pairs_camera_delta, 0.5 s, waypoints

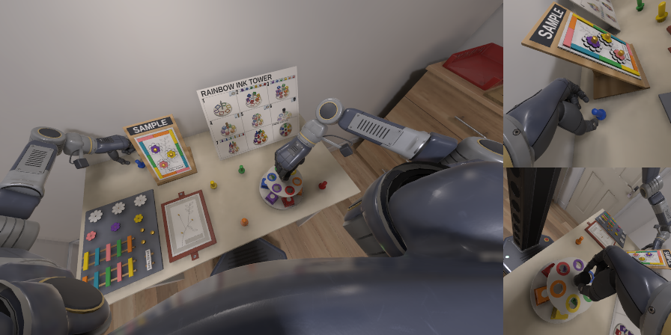R 122 23 586, -2 52 85, -83 47 -31, 14, tips 14 26 124, 16 65 125, 7 45 69, -10 42 62, -22 41 56. L -492 -40 697, 4 46 89, -72 63 -30, 25, tips 16 -19 125, 15 -74 125, 6 -43 74, -10 -40 66, -22 -39 60. Base. Head -15 60. Camera 657, 0 -50 -87

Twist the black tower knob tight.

R: position x=+0 y=+0 z=-1 rotation rx=+0.0 ry=+0.0 rz=+0.0 grip=+4 thumb thumb_x=-9 thumb_y=-1 thumb_z=+0 index index_x=+8 index_y=+3 index_z=+0 middle middle_x=+0 middle_y=+0 middle_z=-1 ring ring_x=+0 ring_y=+0 ring_z=+0 little little_x=+0 little_y=+0 little_z=+0 | L: position x=+0 y=+0 z=+0 grip=+1 thumb thumb_x=+0 thumb_y=+1 thumb_z=+0 index index_x=+0 index_y=+0 index_z=+0 middle middle_x=+0 middle_y=+0 middle_z=+0 ring ring_x=+0 ring_y=+0 ring_z=+0 little little_x=+0 little_y=+0 little_z=+0 | base forward=-1 left=+0 turn_left=+0.0 | head pan=+0.1 tilt=-0.1
